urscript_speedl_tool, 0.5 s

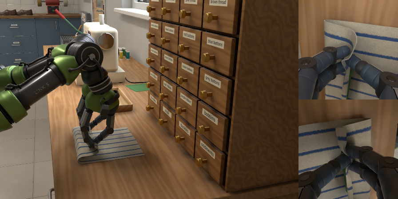R -150 383 815, -25 97 -7, -92 -26 -29, 0, tips 0 -5 146, 12 6 147, -12 5 147. L -181 384 927, -25 97 -7, 92 26 28, 0, tips 0 4 145, 12 -6 147, -12 -5 146. Base. Camera 426, 0 31 95, 100 -1 0

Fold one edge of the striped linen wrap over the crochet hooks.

speedl(in_tool([0.001, -0.007, -0.006, 0.00, 0.00, 0.00]), a=5) # right
rq_move(201) # right
set_thumb([0.000, -0.077, 0.021]) # right
set_index([0.000, 0.071, 0.016]) # right
set_middle([0.000, 0.072, 0.015]) # right
speedl(in_tool([-0.001, 0.008, -0.006, 0.00, 0.00, 0.00]), a=5) # left
rq_move(200) # left
set_thumb([0.000, 0.076, 0.021]) # left
set_index([0.000, -0.064, 0.014]) # left
set_middle([0.000, -0.065, 0.014]) # left
set_base([0.000, 0.000, 0.000])
